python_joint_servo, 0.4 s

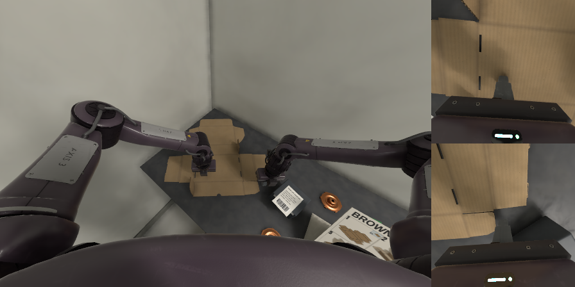R joints 82 50 -119 104 -57 -13 -40, 399 -238 33, 0 0 -100, 3 -100 0, 0. L joints 84 13 -125 87 -51 -13 -14, 468 55 16, 16 1 -99, 2 -100 0, 0. Torso joints 859. Base. Head 0 53. Camera 130 -1 712, 60 0 -80, 0 -100 0
right.servo_j([1.430, 0.879, -2.070, 1.822, -0.996, -0.233, -0.699])
right.gripper.move(0.000)
left.servo_j([1.473, 0.225, -2.183, 1.515, -0.894, -0.225, -0.252])
left.gripper.move(0.000)
torso.move(0.859)
base.move(0.000, 0.000, 0.000)
head.move(0.000, 0.921)

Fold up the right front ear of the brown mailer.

right.servo_j([1.431, 0.874, -2.068, 1.812, -0.998, -0.226, -0.701])
left.servo_j([1.469, 0.222, -2.185, 1.513, -0.891, -0.228, -0.252])
